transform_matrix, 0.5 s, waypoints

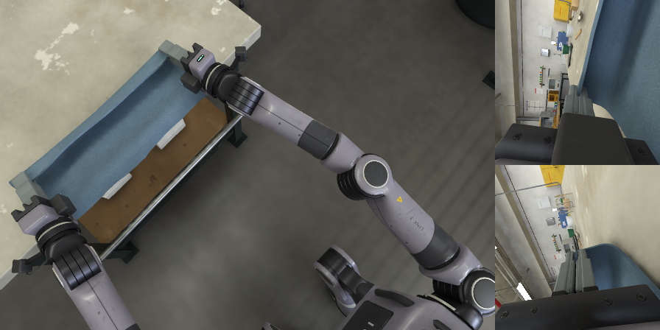R 828 -206 903, 99 10 -14, -14 0 -99, 6. L 827 182 908, 99 -11 -13, -13 1 -99, 3. Camera 428 -18 1521, 16 -18 -97, -74 -67 0
right matrix: 0.099 -0.137 0.986 0.828 -0.995 -0.005 0.099 -0.206 -0.009 -0.991 -0.136 0.903; gripper: 0.006
left matrix: -0.107 -0.133 0.985 0.827 -0.994 0.011 -0.106 0.182 0.003 -0.991 -0.133 0.908; gripper: 0.003

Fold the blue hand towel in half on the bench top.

right matrix: 0.099 -0.152 0.983 0.818 -0.995 -0.013 0.098 -0.204 -0.002 -0.988 -0.153 0.902; gripper: 0.000
left matrix: -0.107 -0.151 0.983 0.816 -0.994 0.012 -0.106 0.183 0.004 -0.988 -0.151 0.906; gripper: 0.000
